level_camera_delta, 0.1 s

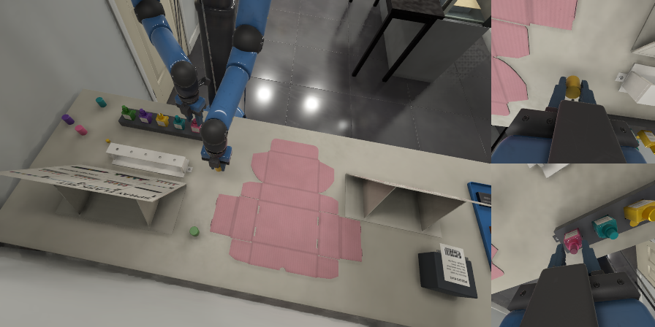R -156 725 540, 0 100 0, -91 0 42, 34. L -57 764 362, 1 100 0, -98 1 18, 28. Base. Camera 827, 5 90 44, 100 -6 0

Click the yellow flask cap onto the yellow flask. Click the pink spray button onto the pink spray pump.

R498495500500500500500 L500500500500500500491 B500500500
